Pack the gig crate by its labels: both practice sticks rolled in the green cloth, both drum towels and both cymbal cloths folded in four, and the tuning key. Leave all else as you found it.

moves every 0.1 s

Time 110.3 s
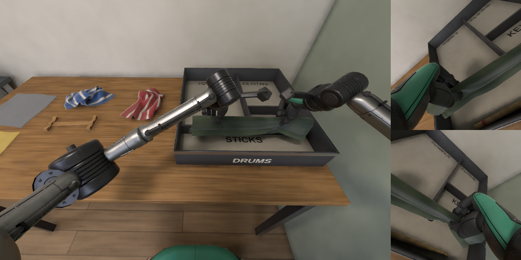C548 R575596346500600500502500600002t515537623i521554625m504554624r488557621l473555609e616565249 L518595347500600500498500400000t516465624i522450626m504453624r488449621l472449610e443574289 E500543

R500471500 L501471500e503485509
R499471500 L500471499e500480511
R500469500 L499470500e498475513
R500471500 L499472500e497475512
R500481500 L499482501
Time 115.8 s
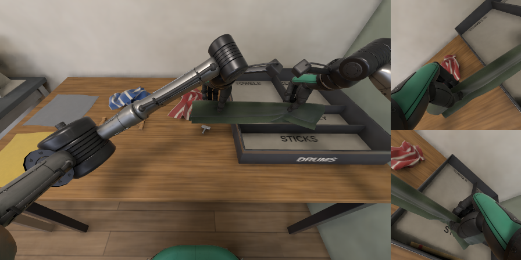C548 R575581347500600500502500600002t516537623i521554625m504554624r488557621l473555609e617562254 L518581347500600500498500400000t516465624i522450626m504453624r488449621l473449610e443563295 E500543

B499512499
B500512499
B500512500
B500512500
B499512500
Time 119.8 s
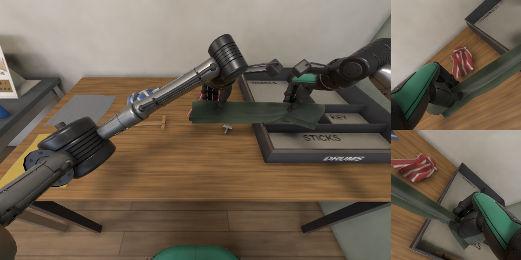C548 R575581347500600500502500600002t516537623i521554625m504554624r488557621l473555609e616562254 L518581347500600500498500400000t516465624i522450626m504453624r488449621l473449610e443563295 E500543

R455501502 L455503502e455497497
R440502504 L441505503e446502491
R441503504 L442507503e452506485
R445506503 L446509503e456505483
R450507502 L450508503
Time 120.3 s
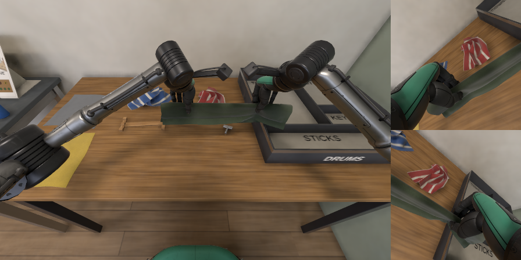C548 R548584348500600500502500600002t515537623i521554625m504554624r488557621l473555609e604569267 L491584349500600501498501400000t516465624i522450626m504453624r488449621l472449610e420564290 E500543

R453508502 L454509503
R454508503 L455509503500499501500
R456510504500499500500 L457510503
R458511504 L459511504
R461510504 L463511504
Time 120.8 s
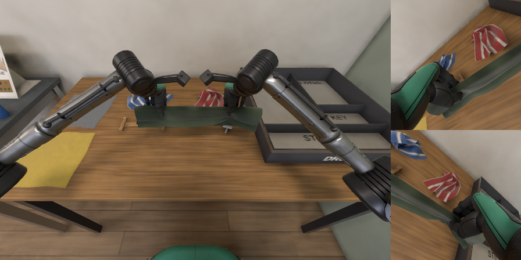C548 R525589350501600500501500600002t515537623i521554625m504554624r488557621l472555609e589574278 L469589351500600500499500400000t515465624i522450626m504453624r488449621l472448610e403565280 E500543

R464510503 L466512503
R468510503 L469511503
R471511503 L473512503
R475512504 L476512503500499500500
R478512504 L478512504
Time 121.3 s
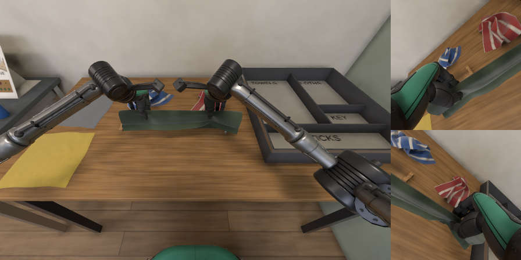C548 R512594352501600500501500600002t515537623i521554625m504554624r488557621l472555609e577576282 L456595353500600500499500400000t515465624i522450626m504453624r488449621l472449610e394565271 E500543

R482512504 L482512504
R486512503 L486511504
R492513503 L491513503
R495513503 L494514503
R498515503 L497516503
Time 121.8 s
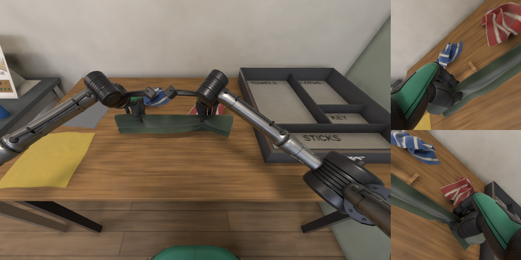C548 R505601354500600500500500600002t515537623i521554625m504554624r488557621l472555609e572578283 L449602355500600500499500400000t515465624i522450626m504453624r488449621l472448610e391566268 E500543

R499516504e502502498 L499517504
R501518505 L501519504
R501519506 L501519505
R501520505 L500520504
R501519504l500499500 L500519504
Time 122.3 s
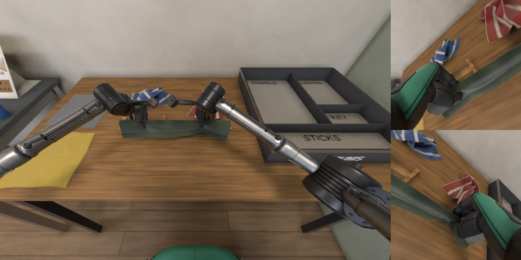C548 R505611357500600500500500600002t515537623i521554625m504554624r488557621l473555609e572579282 L449612357500600500499500400000t515465624i522450626m504453624r488449621l472448610e393569267 E500543

R501517503 L500517502
R501513502 L499514501
R501508500
R501503500 L499503499
hold
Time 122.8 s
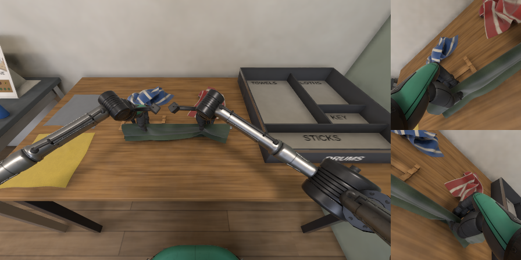C548 R505616357500600500500500600002t516537623i521554625m504554624r488557621l473555609e572581280 L449616357500600500499500400000t516465624i522450626m504453624r488449621l473449610e394571267 E500543

hold
hold
R500503498 L500503499
R500506496 L500506498
R500507494 L500508495
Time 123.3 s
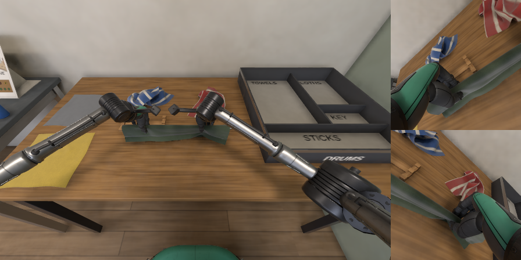C548 R505617356500600500501500600002t516537623i521554625m504554624r488557621l473555609e572581280 L449618357500600500500500400000t516465624i522450626m504453624r488449621l473449610e394571266 E500543

R500505493 L500507493
R500505491 L500506491
R500505489 L500506490
R499505489 L500505490
R500505489 L500505490
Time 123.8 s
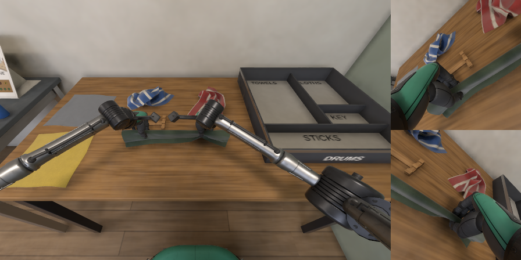C548 R505620352500600500501500600002t516537623i521554625m504554624r488557621l473555609e574583277 L449621353500600500500500400000t516466624i522450626m504453624r488449621l473448610e392572263 E500543

R500504489 L500505489
R500504488 L500505488
R500504488 L500504487
R500505487 L500504487
R499504487 L500504487
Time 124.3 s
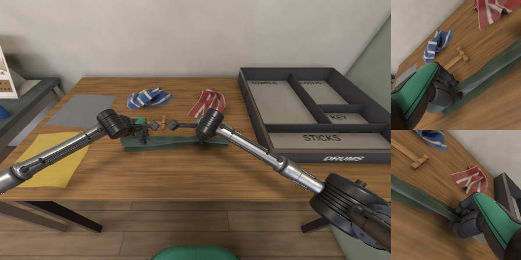C548 R505622347500600500501500600002t516537623i521554625m504554624r488557621l473555609e576586274 L449623347500600501500501400000t516465624i522450626m504453624r488449621l473448610e389572260 E500543

R499504487 L500505486
R500504487 L500504486
R500504487e507501495 L500503486
R500503488 L501504487
R500504488 L501504488
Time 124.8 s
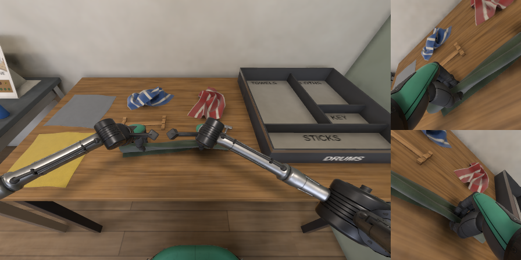C548 R505625340500600500501500600002t515537623i521554625m504554624r488557621l472555610e578587272 L449625340500600501500501400000t516465624i522450626m504453624r488449621l472449610e387571256 E500543

R500504488 L500505488
R500504489 L500504489
R501503490 L500504489
R501503490 L500504490
R501503490 L500503490
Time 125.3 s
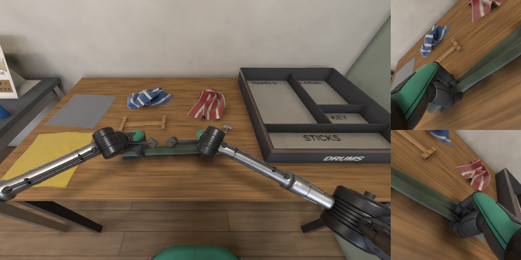C548 R505627334500600500500500600002t516537623i521554625m504554624r488557621l472555610e580588269 L449628334500600501500501400000t516465624i522450626m504453624r488449621l473449610e385571252 E500543

R500503491 L499503491
R500504491 L499503491
R501504491 L500503491
R501504491 L500503491
R500503492 L500503492
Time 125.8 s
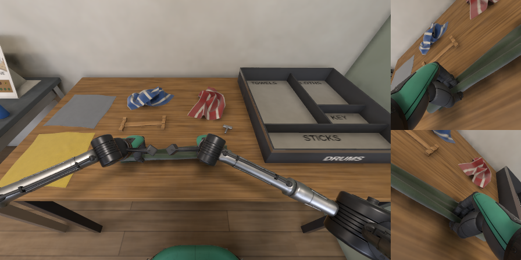C548 R505629330500600500500500600002t516537623i521554625m504554624r488557621l473555610e581590266 L449629330500600500500500400000t516465624i522450626m504453624r488449621l473449610e384570250 E500543

L500502495
R500500498
hold
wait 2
Rt500503499i500500499m500503500r500503501l499502500 Lt500493498i499501499m500495501r500496500l499498500
Rt500493501i500510501m500510501r500510501l499508500 Lt500503500i500490501m500487501r500492500l498490501
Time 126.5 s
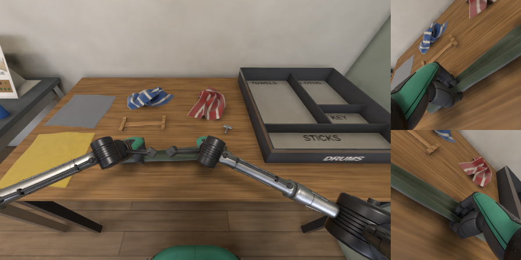C548 R505629329500600500501500600003t516537623i521554625m504555624r488557621l472556610e581590265 L449630329500600500500500400000t516466624i522449626m504452624r488448621l473448610e383570249 E500543

Rt499487502i500516501m500514501r500513501l499513500 Lt499511500i501482500m500483501r500481501l499478500
Rt499486502i500515501m500513501r500510500l500515500 Lt499512500i500481500m500482500r500485500l500484500
Rr500506500l501509500 Li499485498m500488500r500490500l501493499
Rl501505500 Lt500503500i499494499r500496500l501496499
hold
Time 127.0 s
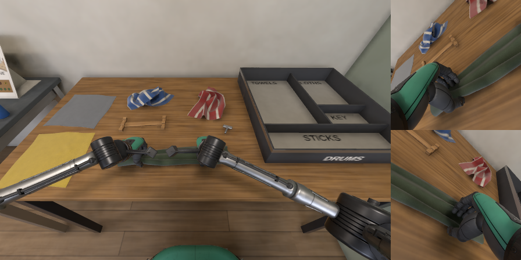C548 R505629329500600500501500600034t515522625i521571626m504571626r488571622l473573610e581590265 L449630329500600500500500400034t515478624i521428626m504429625r488429622l472429610e383570249 E500543

hold
hold
hold
R500499499 L500499500
R500498499 L500498500
R500495500 L500495501
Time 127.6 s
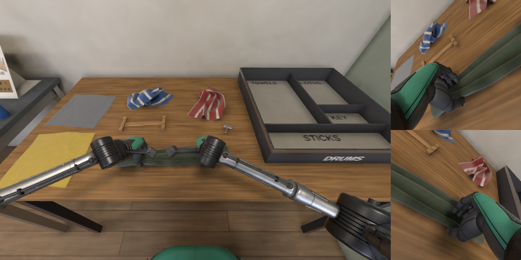C548 R505629329500600500501500600034t515522625i521571626m504571626r488572622l473574610e581590265 L449629329500600500500500400034t515478624i521429626m504429625r488428622l473426609e383570249 E500543

R500492501 L500493501
R500488501 L500488502
R500485501 L500485502
R500480502 L499481503
R500478503 L499480502e496490505
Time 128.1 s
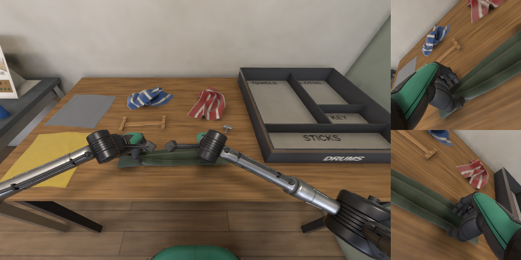C548 R505623329500600500501500600034t515522625i521571626m504571626r488572622l473574610e581589267 L449623330500600500500500400034t515478624i521429626m504429625r488428622l473426609e383568250 E500543

R500484502 L499484502e497492504
R500494501
hold
hold
hold
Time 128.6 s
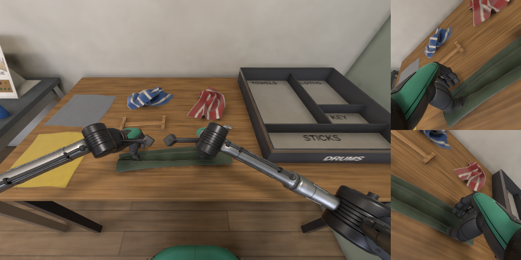C548 R505619330500600500501500600034t515522625i521571626m504571626r488572622l473574610e581588268 L448619330500600500500500400034t515478624i521429626m504429625r488428622l473426609e382566251 E500543

R501500501493500500500t500508500i500494500m500494500r500494500l500497500 L501500500492500500500t500494500i500506500m500504500r500505500l500505500
R502500501485500500500e493494511 L502500501485500500500
R502500501481500500500t500508500i500494500m500494500r500494500l500496500 L504500501481500500500t500495500i500506500m500505500r500505500l500505500
R502501500481500500500t500506500i500494500m500494500r500494500l500495500 L504501500481500500500t500495500i500506500m500505500r500505500l500505500
R502501500482499500500t500506500i500494500m500494500r500494500l500495500 L503501499482500500500t500496500i500506500m500505500r500505500l500506500
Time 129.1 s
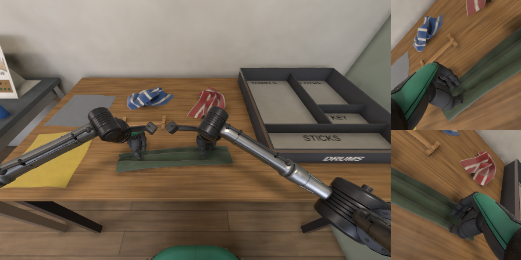C548 R506619329500597477501523597017t515531625i521564626m504564626r487564622l473569610e577586273 L450620329500597478500478403021t515471625i521436626m504435625r488435622l473433610e386568258 E500543

R501500499484499500500t500506500i500494500m500494500r500494500l500494500 L503501499484500500500t500496500i500506500m500505500r500505500l500506500
R501501499485500500500t500503499i500498499m500499499r500495500l500493499 L503501499485500500500t500495500i500505500m500505500r500505500l500506500
R501502499485500500500t501507498i500496499m500498499l500494499 L502502500485500500500t500495500m500505500r500505500
R501502499486500500500t500501500i500498500m500497500 L502502500486500500500t500499499i500502499m499500500
R501502499487500500500 L502502499487501500500t500495498i500504498m500501499
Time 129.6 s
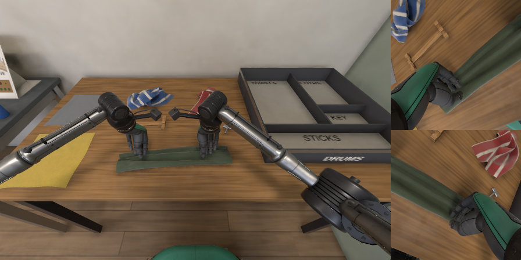C548 R507620328500588452500548588003t515539624i521557625m504558625r487557622l473560609e571585277 L451620328500588452500452412007t515464624i521444626m504442625r488443622l473441610e393570266 E500543

R501503499488500500500 L502502499488501500500t500498500i500500499m500502500
R501503499489500500500t500499500 L501502498489500500500t500498500i500501500m500501500
R501503498491500500500 L501502498490500500500t500495499i500502500m500501500
R501502498492500500500 L501503497492500500500t501492497i500505499m500502499
R500503498493500500500 L501504498493500500500t501493497
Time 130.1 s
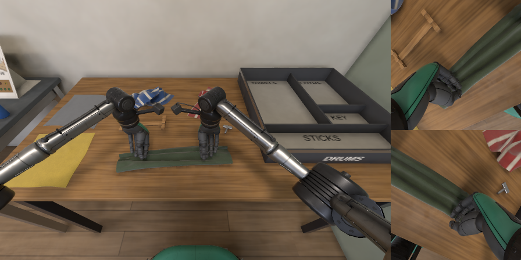C548 R507621326500578438500562578004t515537625i521557625m504556625r488557622l473559609e567583279 L451621327500578438499438422000t515460623i521447624m504443625r488443622l473441609e398571271 E500543

R500504498493500500500 L500504498493500501500
R500505497493500500500e497497504 L500505498493500501500t500496499
R500506497494500500500e500495505 L501506498494500500500
R500507498495500500500e501495505 L500507498495500500500
R500508498496500500500e500496503 L500508498496500500500t500506502i500497501m500499501
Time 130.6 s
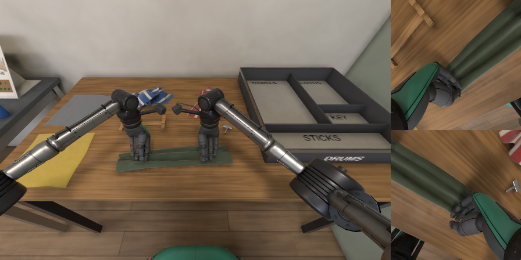C548 R507623325500570429500571570004t515537625i521557625m504556625r488557622l473559609e566582281 L452624325499570429500429430000t515457622i521447625m504445624r488443622l473441609e402572274 E500543

R501508498496500500500e499498502 L500509497496500500500
R501508498 L500509497497500500500
R500505498498500500500
hold
Rm500501500
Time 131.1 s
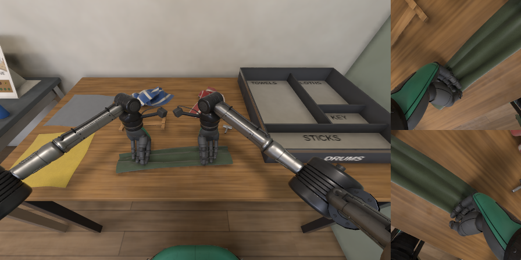C548 R507626324500567425500575567004t515537625i521557625m504556625r488557622l473559609e565581282 L452627324499567426500426433003t515463624i521445625m504444625r488443622l473441609e403573274 E500543

Li500498500
hold
R500500498 L500500498
R500500496 L500500495i500498501
R500500494 L500500493
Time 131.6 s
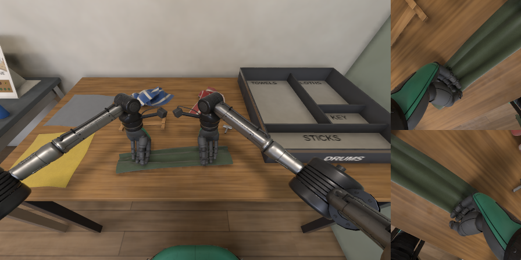C548 R507626323500567426500574567004t515537625i521557625m504556625r488557622l473559609e566582281 L452627324499567426500426433004t515463624i521445625m504444625r488443622l473441609e403573274 E500543

R500500493 L500500492m500499501
R500500493 L500500492i500497501
R500500493e506500499 L500499493i500499500
R500500493e508498500 L500499493i500501500
R501500493e508497500 L500499493
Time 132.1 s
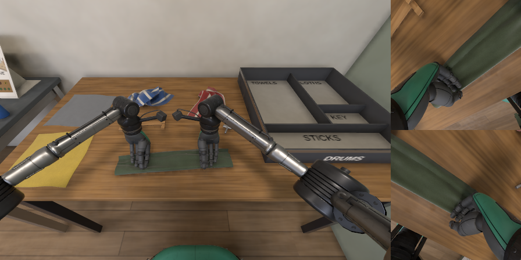C548 R507626320500567426500574567004t515537625i521557625m504556625r488557622l473559609e568582280 L452627320499567426500426433005t515463624i521443626m504444626r488443622l473441609e400574271 E500543

R501499493e508498500 L500499492
R500499493e508497500 L500500492
R500500493e508498500 L500500492
R500500492e507497500 L500500493i500499500
R500500492m500502501e507498499 L500501493
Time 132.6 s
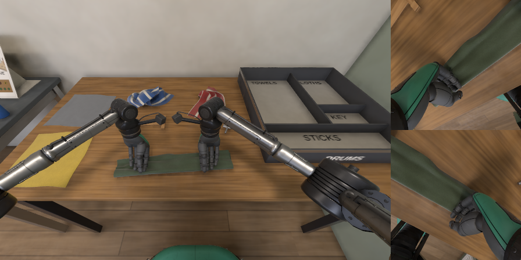C548 R507626317500567426500574567004t515537625i521557625m504555625r488557622l473559609e572581280 L452626317499567426500426433004t515463624i521445625m504444625r488443622l473441609e398574269 E500543

R500500492 L500500493m500499500
R500501492m500503502 L500500493i500498500
R500501492 L500499493m500498501
R499501494m500504502 L500500494m500497501
L499500497
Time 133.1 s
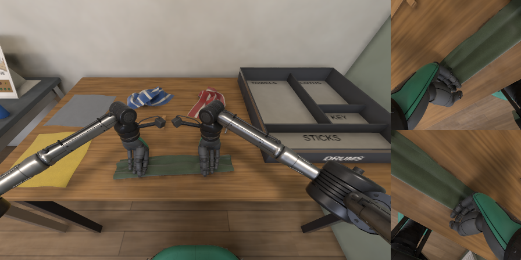C548 R507626313500567426500574567003t515537625i521557625m504554625r488557622l473559609e574581280 L452626313499567426500426433004t515463624i521444625m504445625r488443622l473441609e397574267 E500543

R500501499500500500500m500505501 Lm500497501
Lm500497502
hold
Rm500505502
R500499500501500500500m500506502 L500498500501500500500m499497501
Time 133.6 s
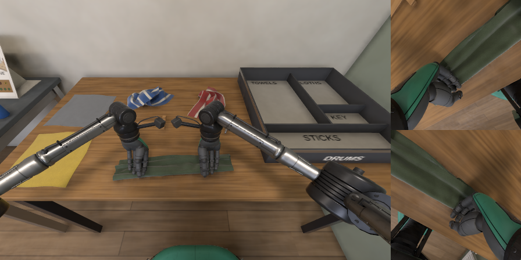C548 R507626313500567426500574567004t515537625i521557625m504555625r488557622l473559609e574581279 L452626313499567426500426433004t515463624i521444625m504445625r488443622l473441609e396574267 E500543

R500494500504500500500 L500494500504500500500
R500489501507500500500m500505502 L500489500507500500500m499497501
R500486501508500500500m500502501 L500487500508500500500m500500501
R500485501508500500500m500497499 L500486500508500500500i500501500m501502499
R500486501508500500500m500496499 L501487500508500500500m501502499
